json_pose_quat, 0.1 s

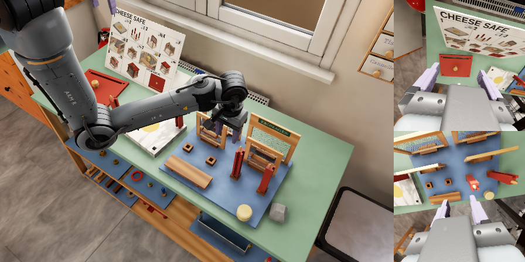R 345 -484 249, 4 1 -100, -3 -100 -1, 50. L 587 259 341, 0 0 -100, 0 -100 0, 94. Base. Camera -177 -714 978, 52 34 -79, 55 -84 0
{"right": {"position": [0.345, -0.484, 0.249], "rotation": [0.004, -1.000, 0.013, -0.022], "gripper": 0.050}, "left": {"position": [0.587, 0.259, 0.341], "rotation": [0.000, -1.000, 0.000, 0.000], "gripper": 0.094}, "base": [0.000, 0.000, 0.000]}

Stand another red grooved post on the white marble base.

{"right": {"position": [0.353, -0.523, 0.237], "rotation": [0.001, -1.000, 0.013, -0.005], "gripper": 0.046}}
